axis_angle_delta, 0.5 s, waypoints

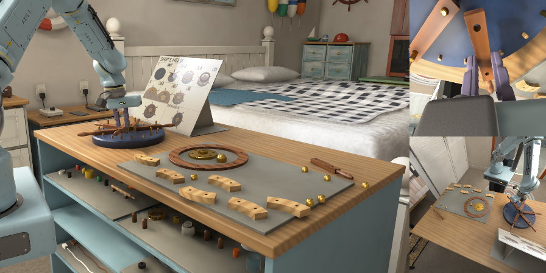R 470 357 69, 9 -7 -99, 82 -56 11, 17. Base. Camera 95 -767 332, 51 82 -25, 85 -53 1

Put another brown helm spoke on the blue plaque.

position: 0.0 0.0 -2.2; rotation: -0.21 -0.89 -0.40 0.3; gripper: 0.0
base: 0.0 0.0 0.0
